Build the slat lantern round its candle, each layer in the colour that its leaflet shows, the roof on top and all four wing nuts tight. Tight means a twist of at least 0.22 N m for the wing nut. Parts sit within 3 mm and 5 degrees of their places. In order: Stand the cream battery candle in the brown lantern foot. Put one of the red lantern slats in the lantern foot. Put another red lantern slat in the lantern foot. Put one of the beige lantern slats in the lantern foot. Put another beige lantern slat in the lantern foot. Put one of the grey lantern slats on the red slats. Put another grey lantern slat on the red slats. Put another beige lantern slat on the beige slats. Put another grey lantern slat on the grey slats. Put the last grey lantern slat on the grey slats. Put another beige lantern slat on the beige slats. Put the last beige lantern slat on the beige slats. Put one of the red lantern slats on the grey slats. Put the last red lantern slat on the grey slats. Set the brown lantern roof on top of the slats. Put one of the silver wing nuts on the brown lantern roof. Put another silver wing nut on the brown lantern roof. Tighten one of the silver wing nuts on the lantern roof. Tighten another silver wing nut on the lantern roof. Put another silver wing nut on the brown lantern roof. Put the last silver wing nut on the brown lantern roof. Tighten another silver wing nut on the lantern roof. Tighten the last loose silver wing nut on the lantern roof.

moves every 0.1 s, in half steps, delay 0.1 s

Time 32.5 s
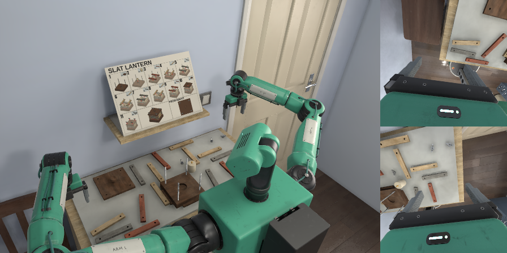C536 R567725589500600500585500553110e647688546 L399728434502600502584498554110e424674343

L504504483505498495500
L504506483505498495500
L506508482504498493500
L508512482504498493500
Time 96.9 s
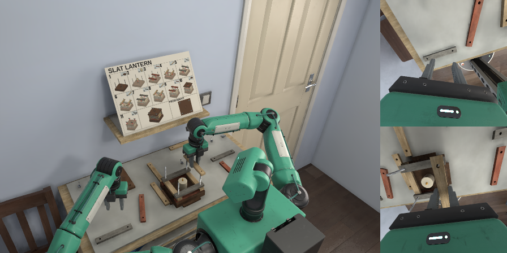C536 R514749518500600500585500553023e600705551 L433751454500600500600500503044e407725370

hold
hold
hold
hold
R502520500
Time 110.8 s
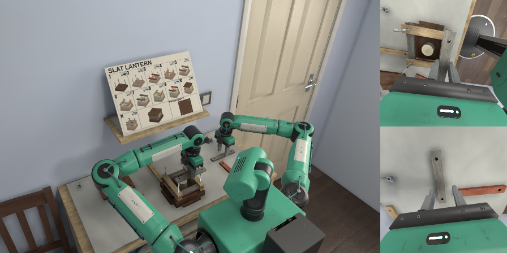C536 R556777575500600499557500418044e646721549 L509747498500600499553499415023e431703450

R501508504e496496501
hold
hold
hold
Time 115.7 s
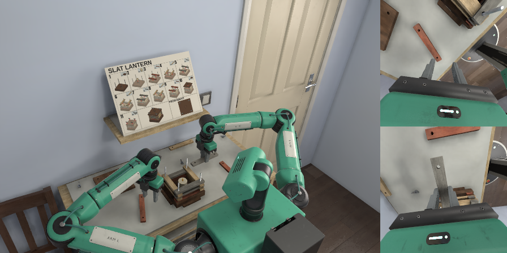C536 R525756535500600500555500417023e620705551 L463755470501600500589499455044e407715401

R413454447 L391488442499446502500
R410458458500502502500 L399488446498450500500
R408464468 L411488453500458500500
R417478481500502502500 L437490468500472502500
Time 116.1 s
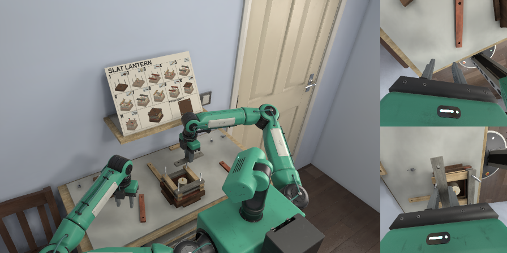C536 R505747525501600500555499416023e597698548 L440753458501600500600499492044e406721377

R436490491e434492481 L464490480499484502500
R465506498e462498488 L486492493499492502500
R490516500
R502514500
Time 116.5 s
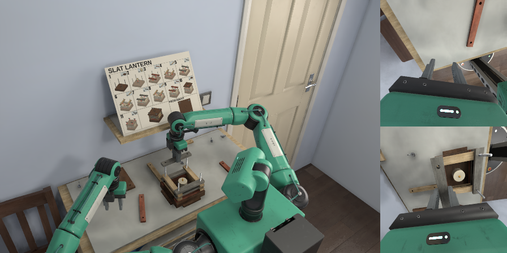C536 R492746523501600500554500416023e583696544 L432752454501600500600499504044e407723369

hold
hold
hold
hold
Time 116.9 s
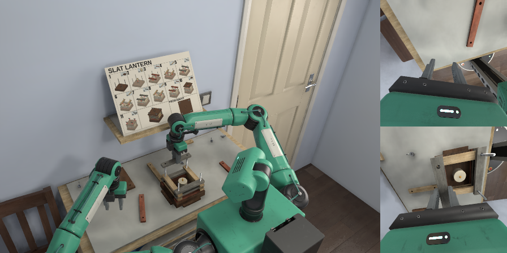C536 R492747523500600500554500416023e583697544 L432751454500600500600500503044e407723369

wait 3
R507498502 L506498501
hold
L504496501
R504498499
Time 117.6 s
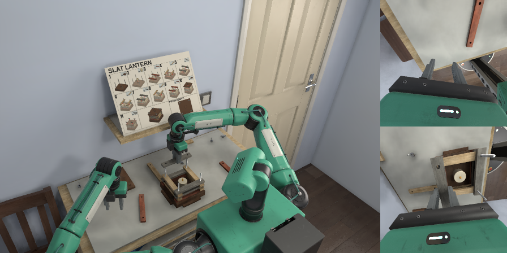C536 R493747523500600500554500416023e584697545 L433751454500600500600500503044e407723369

hold
R504498499500502500500
R502502500 L504498499
R501508498
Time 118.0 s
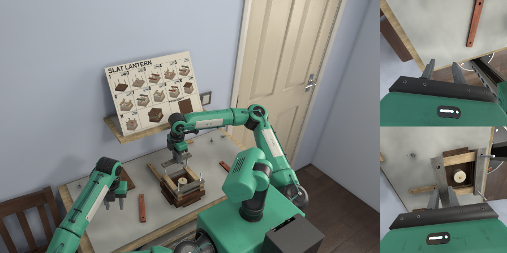C536 R493747523500600500553500415023e584697545 L432751454500600500600500503044e407723369

R501510498
R501510498
R501508498
R502508500
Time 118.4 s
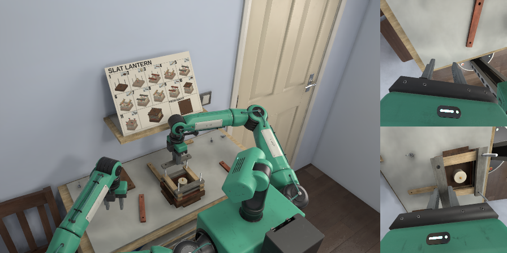C536 R493750523500600500553500415023e583698545 L433751454500600500600500503044e407723369

R502506500
hold
hold
R504502499
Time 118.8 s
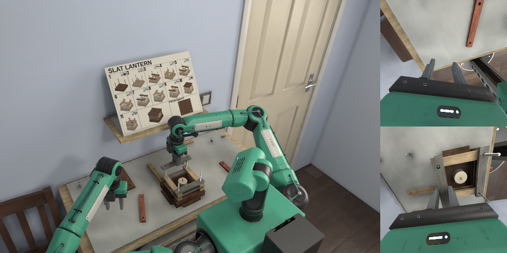C536 R493751523500600500553500415023e583698545 L433751454500600500600500503044e407723369

R502514500
R502530500
R503548497
R503558497
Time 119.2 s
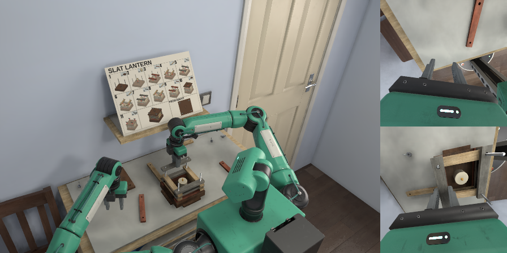C536 R492755523500600500553500415023e583700546 L433751454500600500600500503044e407723369

R504546499
R504528499
R504512499
R504502499500500500515
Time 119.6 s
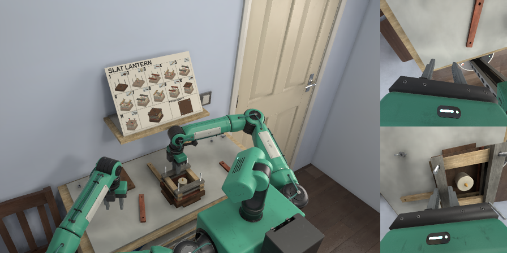C536 R493764523500600500553500415023e582705548 L433751454500600500600500503044e407723369

R504500499500500500510
hold
hold
hold
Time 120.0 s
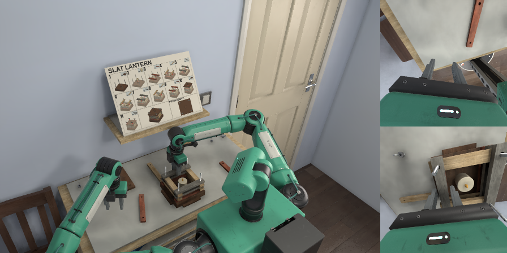C536 R493765523500600500553500415033e582705548 L433751454500600500600500503044e407723369

hold
hold
Le498508507
Le496516507
Le495524512
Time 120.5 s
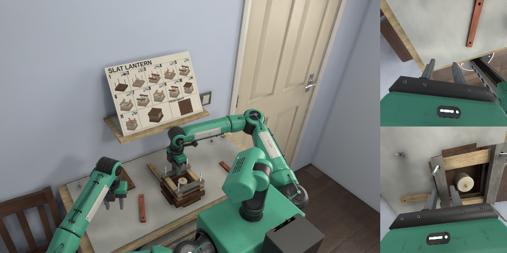C536 R493765523500600500553500415033e582705548 L433751454500600500600500503044e407724370

Le495524512
Le495524514
hold
hold
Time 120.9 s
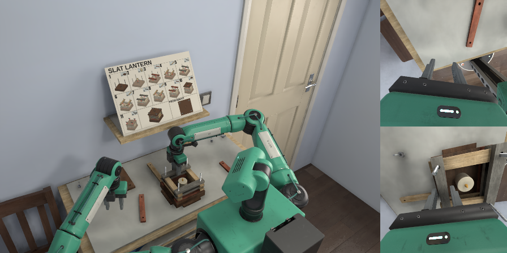C536 R493765523500600500553500415033e582705548 L433751454500600500600500503044e406729372

hold
R502484500 L509502512500498500500
R505472503 L515510529500494500500
R522470513 L527524551500490500500
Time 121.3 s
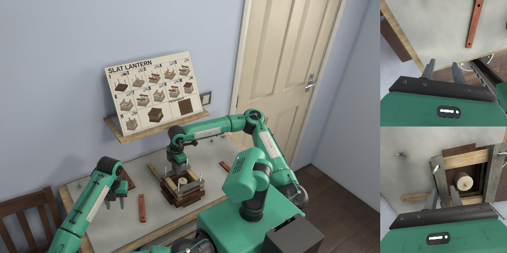C536 R493763523500600500553500415033e582705548 L433752456500600500600500505044e406729373

R541474525 L536536572500488500500
R553478535502498501500e554492510 L541546587500484500500
R561482539504494501500e560490508 L543554593500482500500
R567484538502492500500 L543558593502484501500
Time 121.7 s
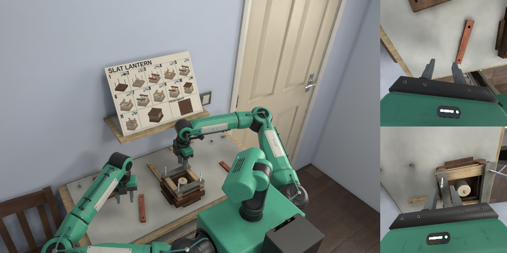C536 R501758529500600501554501416033e591702549 L441761473501600499599499515044e404730389

R573484538500488500504 L541558593502484501500e509514597
R585486537500480500500 L541552593502482500500e515510597
R597488536498472499508 L540542591502482501500
R614488530498464499500 L537534586502484501500
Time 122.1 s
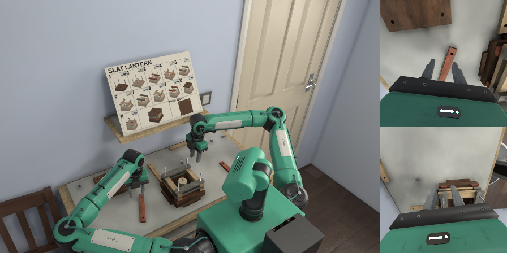C536 R518755537499600502565502424042e608703551 L449774494500600500596500528044e406733410

R627488523498460499500 L534528584502486500500
R628488519500458498500e618522484 L533520589500486500500
R626488519500456498500e618524476 L531514593500484500500
R627490517500454498500e616532468 L529504596500484498500
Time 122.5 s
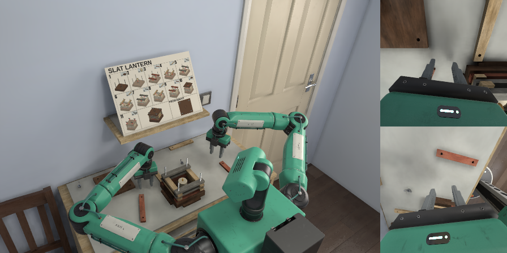C536 R546753543500600501585501447042e635708549 L457780513500600499592500539044e412735430

R626492513500456498505e612538461 L528494592500484500500
R620492511500460498500e603538457 L528490584502484501500
R605492510500464498500e586534457 L526490574504486501500
R576492509500474498497 L517492555504490501500
